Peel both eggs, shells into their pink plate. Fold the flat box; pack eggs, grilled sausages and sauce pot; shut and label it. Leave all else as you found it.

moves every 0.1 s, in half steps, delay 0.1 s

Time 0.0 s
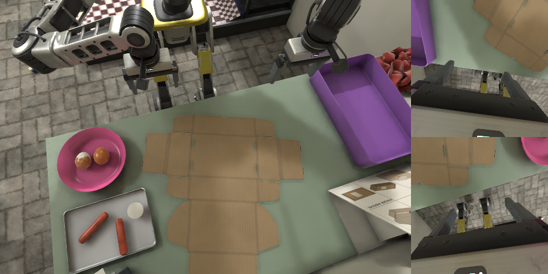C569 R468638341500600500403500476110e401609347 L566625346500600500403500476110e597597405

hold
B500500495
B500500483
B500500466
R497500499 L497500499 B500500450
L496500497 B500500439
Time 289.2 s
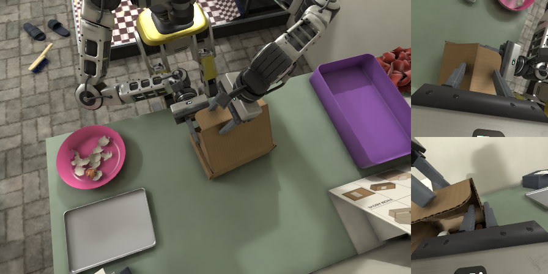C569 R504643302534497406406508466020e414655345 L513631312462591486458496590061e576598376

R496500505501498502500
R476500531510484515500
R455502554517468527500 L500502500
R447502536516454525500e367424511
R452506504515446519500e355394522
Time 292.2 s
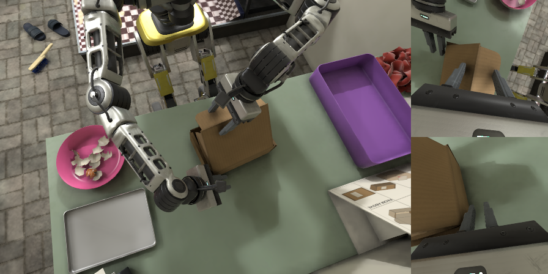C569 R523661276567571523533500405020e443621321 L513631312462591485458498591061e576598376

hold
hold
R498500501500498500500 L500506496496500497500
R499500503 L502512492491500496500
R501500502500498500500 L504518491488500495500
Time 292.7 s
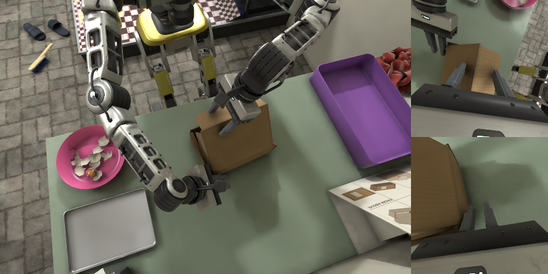C569 R523661277567571524533500406020e443621321 L513632311463591482458501591061e576598376

L504520491488498495500
L504520491491500496500
L503520489494500497500
L504524491496500497500
L503526494495500496500e504506503
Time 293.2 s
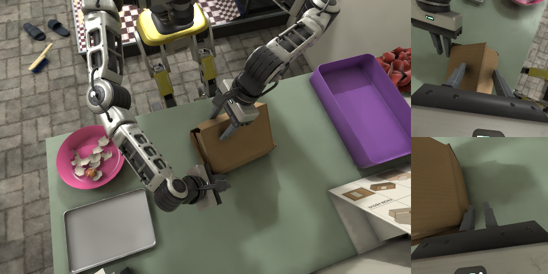C569 R523662277566571524534500406020e443621321 L514637309466591475458509590061e578601377

L503528496490500494500e510504506
L500528500487500493500
L498528505482500492500
L496526509478500489500
L495522512477500487500
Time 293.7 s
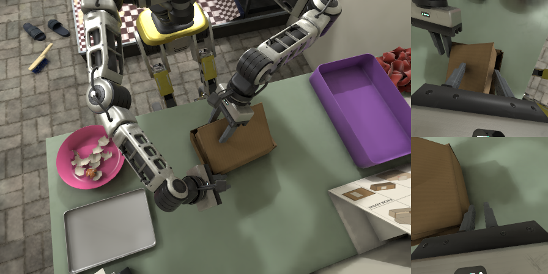C569 R523662277566571524534500406020e443620322 L513643310472588462459525588061e581602380

L493520513478500489500
L493520513478500489500
L493518513481500490500
L496512509488500495500
hold
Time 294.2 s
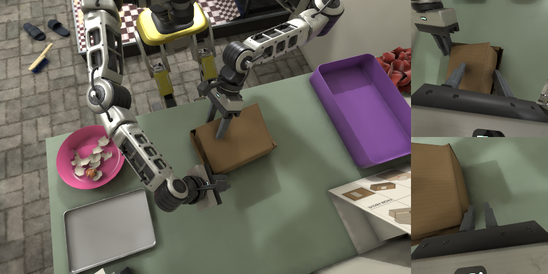C569 R523662277566571524534500406020e443621322 L512647313479582446462544581062e584604382

hold
hold
L497502511508498502500
L493502520515498506500
L488502527517498507500e499492498
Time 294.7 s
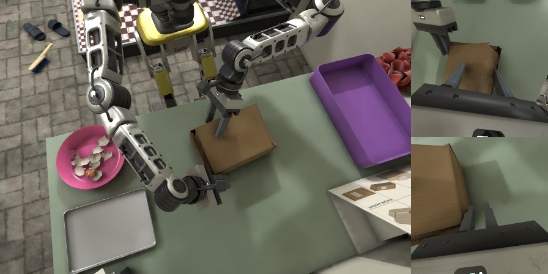C569 R523662277566571524534500406020e443620322 L511647315478583449461540583061e584604382

L485504531515500507500e499492498
Re495494498 L484506529513500507500
L488510525512500505500
L490516519
L493524515
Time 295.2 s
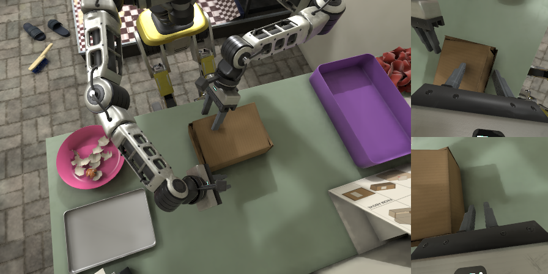C569 R523661277566571524534500406020e443620321 L508649321475587458459530586061e584603382

L494528510
L497528506
L497524504
L498520501
L498518501
